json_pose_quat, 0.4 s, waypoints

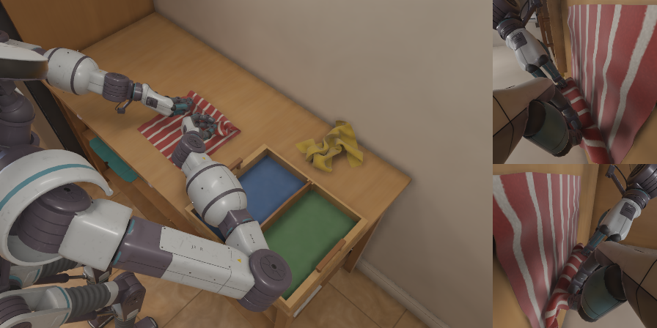R 651 -3 56, 88 0 -47, 0 100 0, 0, tips 22 51 151, 30 70 153, 6 68 153. L 658 155 55, 88 0 -47, 0 100 0, 0, tips 23 -52 151, 30 -72 154, 6 -70 153. Base. Camera 80 -760 1114, 41 42 -81, 71 -71 -1
{"right": {"position": [0.651, -0.003, 0.056], "rotation": [0.515, 0.002, 0.857, 0.002], "gripper": 0.000, "thumb": [0.022, 0.051, 0.151], "index": [0.030, 0.070, 0.153], "middle": [0.006, 0.068, 0.153]}, "left": {"position": [0.658, 0.155, 0.055], "rotation": [0.515, 0.001, 0.857, 0.001], "gripper": 0.000, "thumb": [0.023, -0.052, 0.151], "index": [0.030, -0.072, 0.154], "middle": [0.006, -0.070, 0.153]}, "base": [0.000, 0.000, 0.000]}

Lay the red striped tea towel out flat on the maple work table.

{"right": {"position": [0.643, -0.004, 0.050], "rotation": [0.523, 0.000, 0.853, 0.000], "thumb": [0.025, 0.073, 0.141], "index": [0.029, 0.053, 0.146], "middle": [0.006, 0.062, 0.150]}, "left": {"position": [0.649, 0.157, 0.050], "rotation": [0.523, 0.001, 0.852, 0.002], "thumb": [0.024, -0.067, 0.145], "index": [0.030, -0.058, 0.149], "middle": [0.006, -0.065, 0.151]}, "base": [-0.001, 0.000, 0.000]}
